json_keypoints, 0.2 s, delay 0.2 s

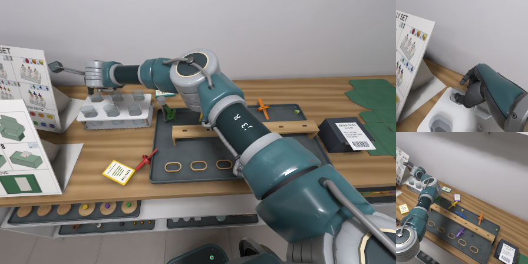R 779 169 1006, 27 45 -85, 96 -16 22, 14, tips 15 27 124, 15 67 125, 6 43 74, -10 40 66, -21 39 59. Base. Head -21 53. Camera 125 -26 1442, 56 -21 -80, -35 -94 0
{"arm": {"points": [746.5, 114.6, 1107.9, 762.6, 171.4, 1002.1, 794.9, 165.9, 1009.4], "thumb": [15.2, 26.7, 124.0], "index": [15.3, 67.1, 124.8], "middle": [6.2, 43.4, 73.6], "ring": [-9.7, 40.4, 65.7], "little": [-21.3, 39.1, 58.8]}, "base": [0.0, 0.0, 0.000], "head": [-0.359, 0.919]}

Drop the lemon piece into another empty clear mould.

{"arm": {"points": [719.3, 76.6, 1152.8, 732.9, 128.5, 1044.0, 766.7, 121.6, 1050.6], "thumb": [15.2, 25.5, 123.9], "index": [15.4, 67.9, 124.9], "middle": [6.3, 43.5, 73.8], "ring": [-9.9, 40.3, 66.1], "little": [-21.3, 39.1, 59.4]}, "base": [0.0, 0.1, 0.000]}
